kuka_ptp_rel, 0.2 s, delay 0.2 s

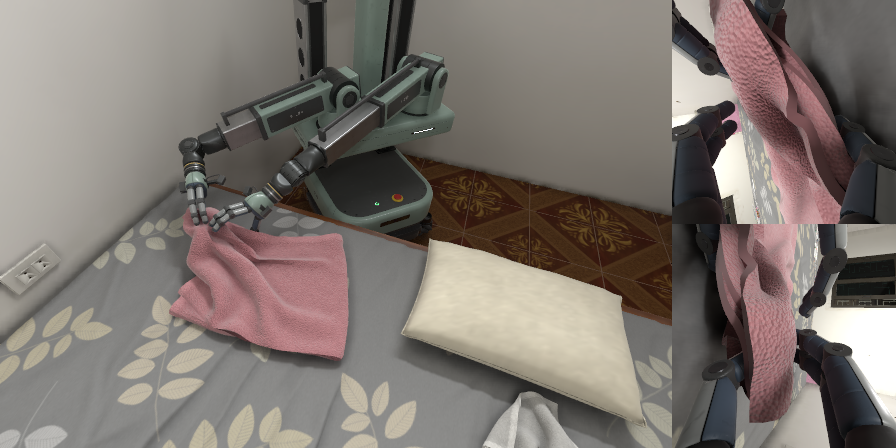R joints 84 81 92 73 -76 -95, 334 -696 107, 95 -10 -31, 31 -4 95, 8, tips 0 -18 147, 12 7 148, -12 7 148. L joints -65 83 238 -153 22 150, 380 -634 72, 22 -87 -45, -11 44 -89, 104, tips 0 61 146, 12 -60 147, -12 -61 147. Torso joints 193. Camera 1068 -612 775, -63 28 -73, 39 92 1

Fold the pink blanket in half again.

R: GRIP(0.0)
L: GRIP(103.4)
